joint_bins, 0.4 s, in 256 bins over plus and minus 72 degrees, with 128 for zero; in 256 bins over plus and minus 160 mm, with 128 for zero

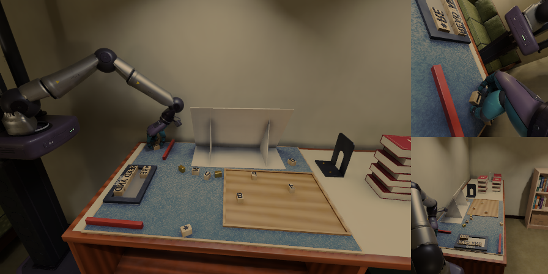R joints -38 68 -22 63 23 92 158, 478 232 33, -11 17 -98, -84 -54 0, 27, tips 15 18 124, 15 76 126, 7 44 74, -10 40 66, -22 39 60. Torso joints 721. Base. Camera 825 -684 544, -9 89 -44, 100 10 -1

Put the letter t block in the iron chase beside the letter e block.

128 128 128 128 128 128 128 44 128 134 128 128 119 128 128 128 128 128 128 128 128 128 128 128 128 128 128
